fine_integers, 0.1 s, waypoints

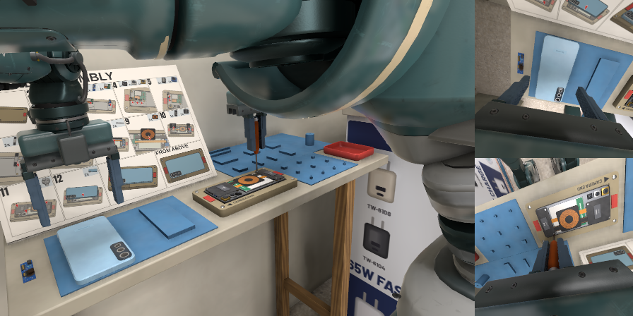R 388 -22 86, 0 0 -100, 7 100 0, 15. L 362 341 74, 0 0 -100, 1 -100 0, 92. Base. Camera -116 395 271, 77 -56 -31, -60 -80 -6
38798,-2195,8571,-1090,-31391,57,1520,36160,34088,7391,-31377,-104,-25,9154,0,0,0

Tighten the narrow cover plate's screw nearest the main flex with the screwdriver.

38798,-2195,8371,-1969,-31333,-43,0,36158,33984,7386,-31376,48,-20,9154,-61,22,1
